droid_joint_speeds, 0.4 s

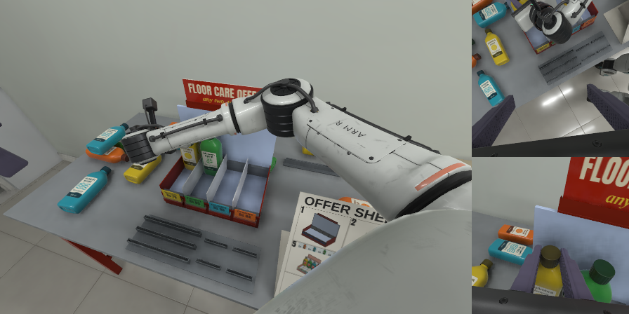R joints 89 10 -106 75 31 -93 110, 682 -159 229, 72 -54 -44, -60 -80 0, 32. L joints 113 37 -77 88 112 -102 -9, 469 140 438, 10 -24 -97, -92 -38 0, 128. Torso joints 396. Base. Head -30 43. Camera 142 -41 590, 63 -37 -68, -50 -87 0

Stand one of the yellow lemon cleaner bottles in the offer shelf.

[-0.01, -0.01, 0.00, -0.02, -0.01, 0.01, 0.00, 0.61, 0.00, 0.00, 0.00, 0.00, 0.00, 0.00, 0.00, 0.00, -0.001, 0.000, 0.000, 0.000, 0.00, 0.00]
